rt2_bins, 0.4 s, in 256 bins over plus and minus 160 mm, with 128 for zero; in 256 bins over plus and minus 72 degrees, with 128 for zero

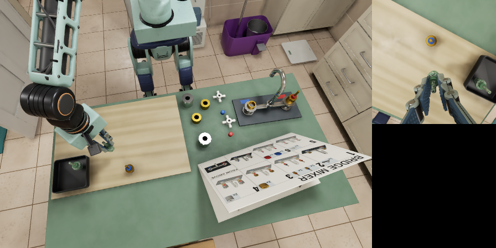R 567 -250 1032, 0 0 -100, 66 -75 -1, 16. Base. Camera 804 -32 1639, -39 8 -92, 20 98 1

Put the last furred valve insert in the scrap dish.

0 139 53 128 128 128 128 239 128 128 128
